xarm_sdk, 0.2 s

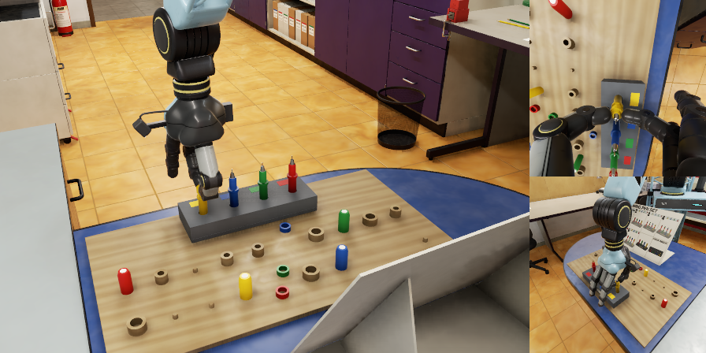R 757 -255 94, -2 3 -100, 79 -61 -3, 15, tips 0 -22 158, 30 101 174, 0 16 160, -30 100 173. Camera 254 378 566, 44 -75 -49, -87 -49 -3
arm.set_servo_cartesian([757.5, -255.1, 93.8, -178.2, -0.7, 52.1])
arm.set_gripper_position(82)
arm.move_thumb(0.0, -21.9, 158.0)
arm.move_index(30.3, 100.8, 173.7)
arm.move_middle(0.0, 16.0, 159.7)
arm.move_ring(-30.3, 100.2, 173.3)

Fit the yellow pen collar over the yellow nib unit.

arm.set_servo_cartesian([757.6, -255.1, 88.6, -178.3, -0.7, 52.1])
arm.set_gripper_position(2)
arm.move_thumb(0.0, -19.1, 156.5)
arm.move_index(30.3, 100.4, 173.9)
arm.move_middle(0.0, 11.8, 158.0)
arm.move_ring(-30.3, 100.6, 173.2)
